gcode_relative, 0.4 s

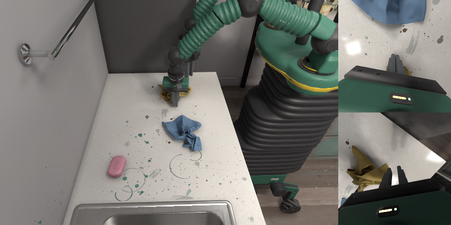R 511 -79 975, 0 0 -100, -72 -70 0, 20. L 589 106 933, 0 -9 -100, 99 -14 1, 2. Base. Camera 643 957 1642, -2 -74 -67, -100 3 0

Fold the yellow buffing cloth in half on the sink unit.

T1 G91 G1 X20.6 Y12.5 Z-9.5 A-0.2 B-0.1 C15.5 S30.5
T2 G91 G1 X-0.6 Y10.7 Z11.9 A-5.0 B0.4 C0.8 S0.8
